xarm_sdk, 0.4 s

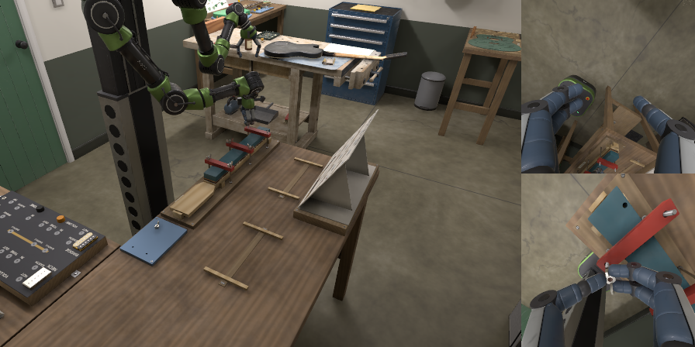R 332 257 985, -1 2 -100, 79 -61 -2, 4, tips 0 -11 129, 12 9 131, -12 12 130. L 79 700 1147, 0 0 -100, 87 50 0, 71, tips 0 45 145, 12 -43 146, -12 -44 146. Base. Camera 1129 -1088 1787, -39 72 -57, 88 48 2
right.set_servo_cartesian([331.8, 257.0, 985.2, -178.9, -0.3, 52.3])
right.set_gripper_position(25)
right.move_thumb(0.0, -10.6, 129.2)
right.move_index(11.5, 8.7, 130.6)
right.move_middle(-11.5, 11.7, 130.3)
left.set_servo_cartesian([78.7, 700.5, 1147.4, -179.9, -0.2, 119.9])
left.set_gripper_position(482)
left.move_thumb(0.0, 45.1, 145.4)
left.move_index(11.5, -43.1, 146.2)
left.move_middle(-11.5, -43.8, 146.3)
base.move(0.0, 0.0, 0.0)

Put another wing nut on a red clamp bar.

right.set_servo_cartesian([332.4, 263.1, 980.7, -176.0, 0.0, 52.2])
right.set_gripper_position(0)
right.move_thumb(0.0, -6.9, 127.6)
right.move_index(11.5, 6.9, 130.0)
right.move_middle(-11.5, 6.9, 127.6)
left.set_servo_cartesian([78.9, 700.7, 1147.2, -179.9, -0.2, 119.9])
left.move_thumb(0.0, 45.6, 144.9)
left.move_index(11.5, -43.5, 146.2)
left.move_middle(-11.5, -43.4, 146.2)
base.move(0.0, -0.1, 0.0)
